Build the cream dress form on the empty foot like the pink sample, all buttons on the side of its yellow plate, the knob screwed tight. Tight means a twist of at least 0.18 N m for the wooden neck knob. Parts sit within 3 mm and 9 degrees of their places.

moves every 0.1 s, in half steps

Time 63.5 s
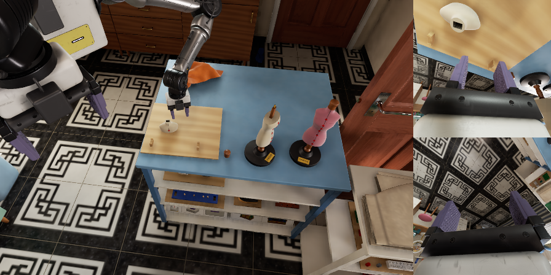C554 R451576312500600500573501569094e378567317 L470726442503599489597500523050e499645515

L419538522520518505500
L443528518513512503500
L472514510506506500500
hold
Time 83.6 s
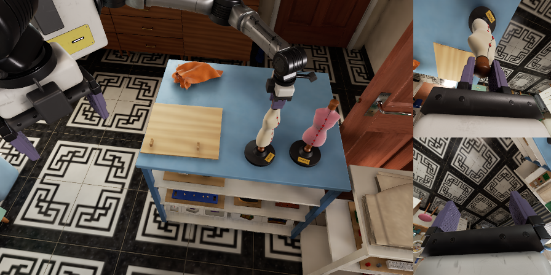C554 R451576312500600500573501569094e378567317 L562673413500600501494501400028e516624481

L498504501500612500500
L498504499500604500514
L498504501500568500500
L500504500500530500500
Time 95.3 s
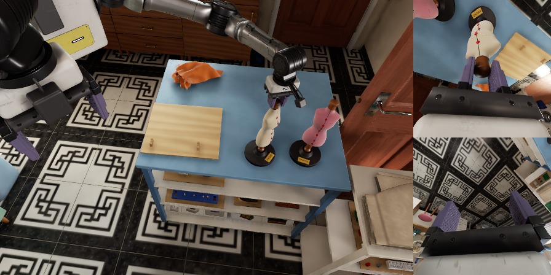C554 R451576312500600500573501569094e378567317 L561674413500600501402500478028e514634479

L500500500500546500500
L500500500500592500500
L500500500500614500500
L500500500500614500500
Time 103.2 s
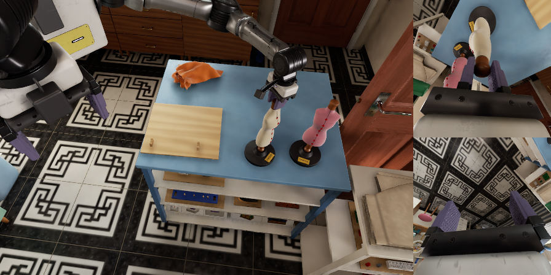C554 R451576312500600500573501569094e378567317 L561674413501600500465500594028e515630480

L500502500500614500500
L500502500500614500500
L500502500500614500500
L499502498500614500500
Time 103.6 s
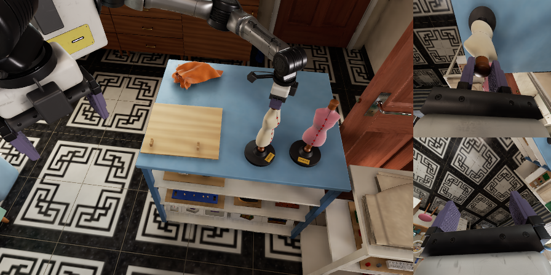C554 R451576312500600500573501569094e378567317 L561674413500600500544500590028e515629480

L500502500500616500500e503488503
L498502501499616498500e504486505
L498502501500614500500e502490506
L499502498500614500500e502492501
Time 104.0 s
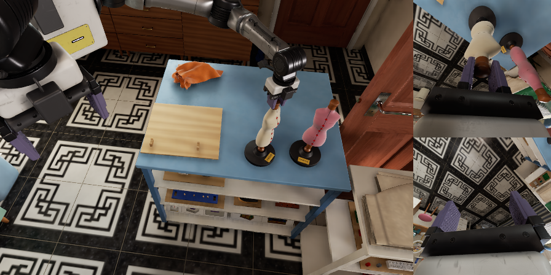C554 R451576312500600500573501569094e378567317 L561674413500600499596500529028e516627481

L500502500500614500500
L500502500500614500500
L500502500500616500500
L500502500500616500500
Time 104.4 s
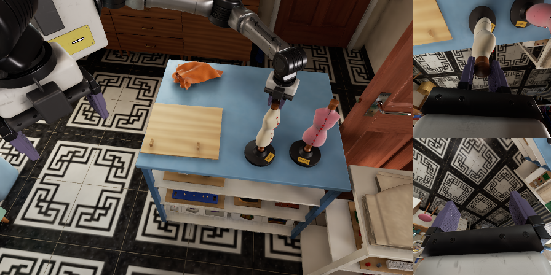C554 R451576312500600500573501569094e378567317 L562674413499600500586501449028e516626481

L500502500500614500500
L500502500500614500500
L500502500500614500500e501488502
L500502500498614501500
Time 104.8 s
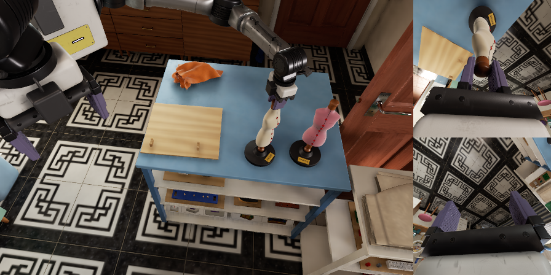C554 R451576312500600500573501569094e378567317 L562674413499600501523501403028e516625481

L500502500498616501500
L499502498500616500500
L498502499499612498500
L500502500500604500515
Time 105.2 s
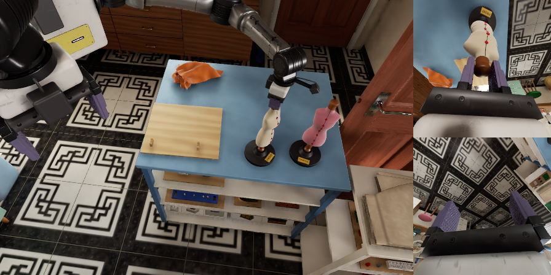C554 R451576311500600500573501569094e378567317 L562674413500600501445501416028e516623481

L500502500498568501514
L500502500500530500500
hold
hold
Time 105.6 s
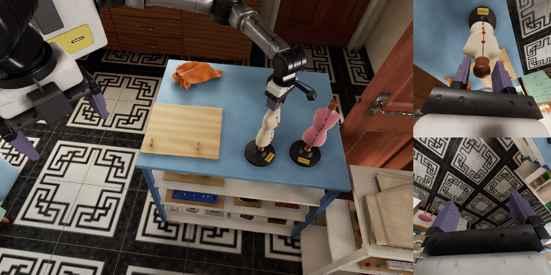C554 R451576312500600500573501569094e378567317 L562674413500600501428501430042e516623481

hold
L500498500
hold
hold
L500500500
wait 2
L500500500500458500500
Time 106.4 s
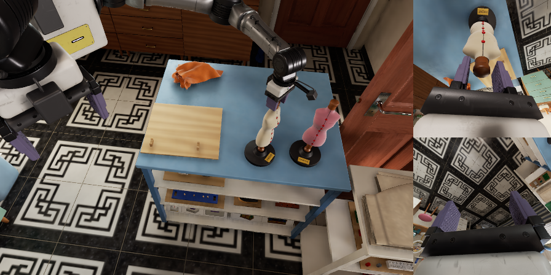C554 R451576312500600500573501569094e378567317 L562674413500600501430501429042e516623481

L500500500500416500500e500498500
L500500500500396500500e500498500
L500500500500394500500
L500502500500394500500
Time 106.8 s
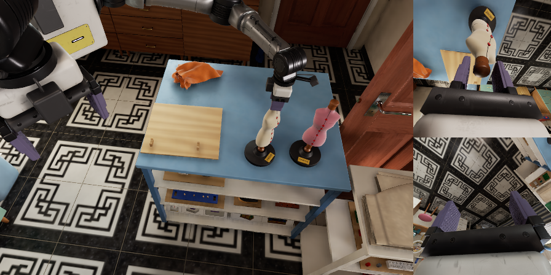C554 R451576312500600500573501569094e378567317 L562674413499600501496501400042e516623481

L500500500500394500500
L500498500500394500500
L500500500500394500500
L500502500500394500500e501502502
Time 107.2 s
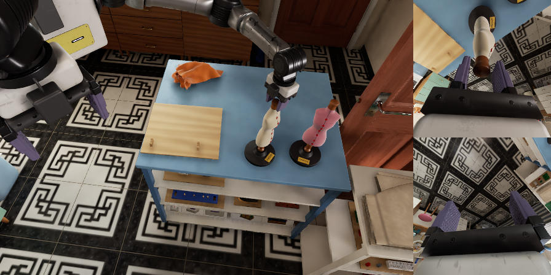C554 R451576312500600500573501569094e378567317 L562674413499600500565501424042e516625481

L500500500500394500500e501500502
L500498500500394500500e501502502
L500500500500394500500e498506501
L500502500500394500500e498508499
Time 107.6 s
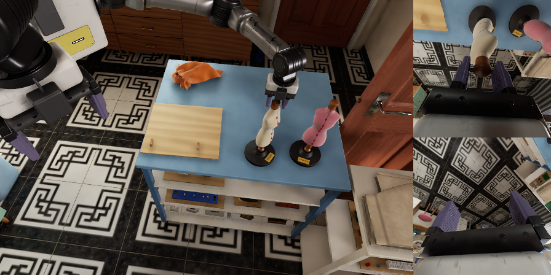C554 R451576312500600500573501569094e378567317 L562674413499600499600500490042e516626481

L500500500500394500500e498506499
L500500500500394500500
L500500500500394500500
L500500500500392500500
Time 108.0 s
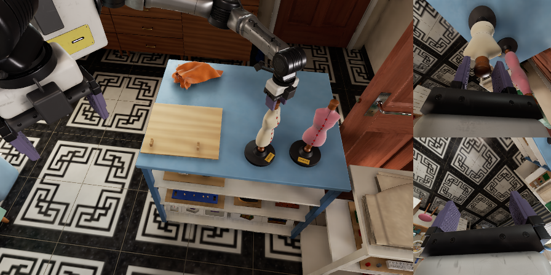C554 R451576312500600500573501569094e378567317 L561674413500600499579500562042e515627481

L500500500500394500500
L500500500500394500500
L500500500500394500500e499502498
L500500500500396500500
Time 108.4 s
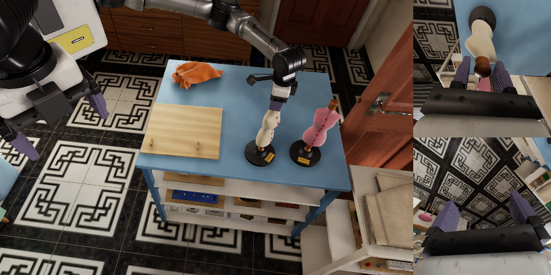C554 R451576312500600500573501569094e378567317 L561674413501600500515500599042e515629480

L502500499500404500475
L500502500500436500500
L500500500500472500500
hold
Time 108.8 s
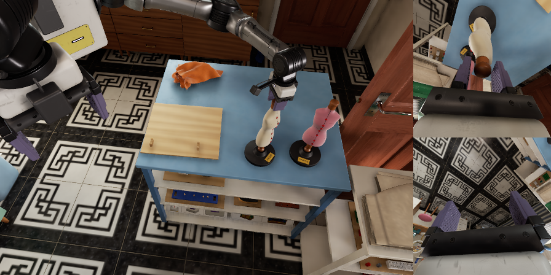C554 R451576312500600500573501569094e378567317 L561674413501600500477500597036e515630480

hold
hold
hold
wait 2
L500500500500542500500
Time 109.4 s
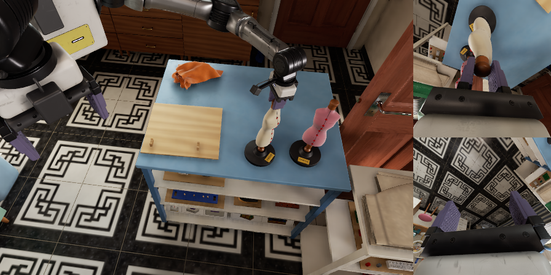C554 R451576312500600500573501569094e378567317 L561674413501600500477500597028e515630480

L498500499500586500500
L498500501500606500500
L500500500500608500500
L500500500500608500500e504486501
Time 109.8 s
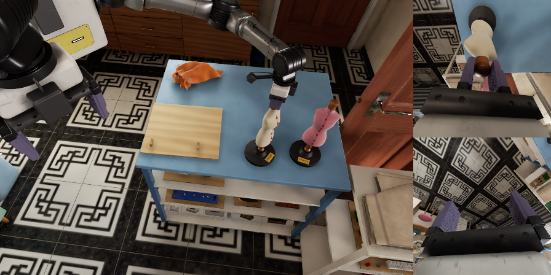C554 R451576312500600500573501569094e378567317 L561674413501600499542500591028e515629481

L500500500500608500500
L500500500500608500500
L500500500500608500500
L500500500500608500500
